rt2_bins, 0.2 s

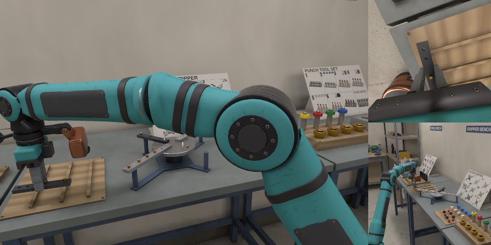R 669 632 61, 0 0 -100, 99 -13 0, 23. Camera -25 487 412, 89 -35 -30, -37 -93 -2

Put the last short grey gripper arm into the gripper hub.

0 129 106 146 128 128 112 253
